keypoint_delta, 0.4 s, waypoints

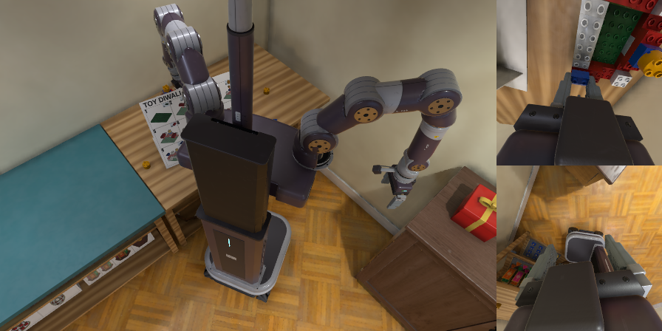R 516 1017 551, 0 100 0, -4 0 -100, 94. L -286 1073 1124, 13 98 12, -67 0 75, 30. Base. Camera 1148, 0 83 55, 100 0 0

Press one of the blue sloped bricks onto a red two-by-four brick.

R500500500 L503504499506500493492500508 B500500500
